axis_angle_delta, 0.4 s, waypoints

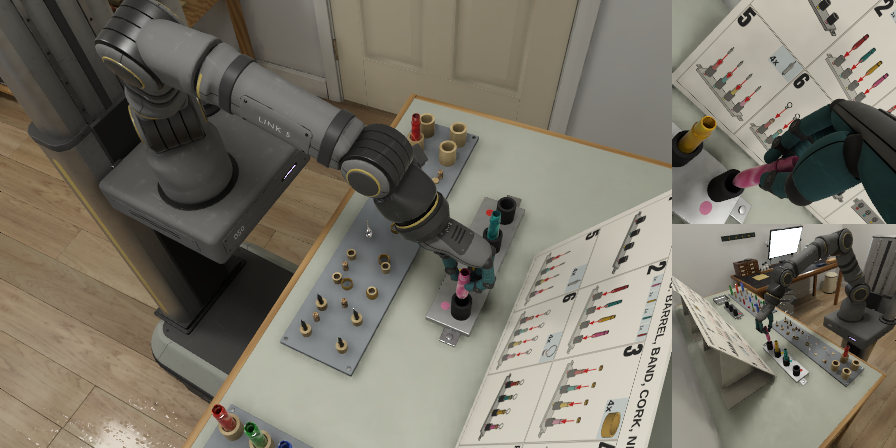R 593 -36 960, 0 0 -100, 100 6 0, 6, tips 13 29 104, 20 46 104, 6 49 105. Base. Camera 731 -416 1636, -39 45 -80, 84 53 -12

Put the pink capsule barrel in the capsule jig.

position: 0.0 0.4 -3.1; rotation: -0.17 -0.10 0.98 0.5; gripper: 0.0; thumb: 0.0 1.3 -0.4; index: -0.1 -0.4 -0.1; middle: -0.1 -0.8 -0.4
base: 0.0 0.0 0.0
